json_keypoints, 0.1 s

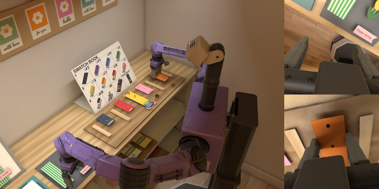R 410 -586 44, 0 0 -100, -34 -94 0, 57. L 544 339 123, 0 0 -100, 0 -100 0, 94. Camera 69 904 1150, 22 -73 -65, -96 -28 0
{"right": {"points": [409.2, -585.5, 163.7, 422.6, -549.5, 43.7, 396.9, -621.8, 43.7]}, "left": {"points": [544.1, 339.2, 243.3, 544.2, 282.2, 123.2, 544.1, 396.2, 123.3]}}

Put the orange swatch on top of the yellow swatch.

{"right": {"points": [422.2, -551.6, 183.0, 433.8, -520.2, 63.0, 411.4, -583.5, 63.1]}, "left": {"points": [544.2, 339.5, 243.1, 544.2, 282.5, 123.1, 544.2, 396.5, 123.1]}}
